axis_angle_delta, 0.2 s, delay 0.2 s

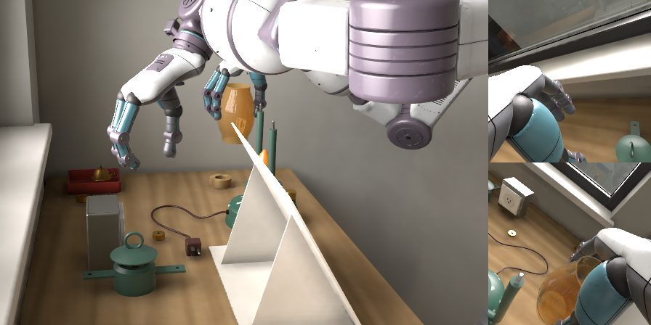R 555 -426 221, 3 0 -100, 98 20 3, 82, tips 22 7 154, 34 109 155, 9 109 154. L 749 74 272, 0 0 -100, -76 -65 0, 61, tips 21 -17 153, 33 -99 155, 9 -99 154. Base. Camera 724 1145 598, -11 -95 -30, -99 11 3

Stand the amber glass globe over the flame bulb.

right position: 1.9 7.7 6.0; rotation: -0.06 0.78 0.62 2.6; gripper: 6.7; thumb: 0.2 2.9 -0.2; index: -0.1 -1.3 0.0; middle: 0.0 -1.6 -0.2
left position: 0.0 0.0 0.0; rotation: -0.96 -0.24 -0.15 0.1; gripper: 6.2; thumb: 0.0 0.0 0.0; index: 0.0 0.0 0.0; middle: 0.0 0.0 0.0
base: 0.0 0.0 0.0
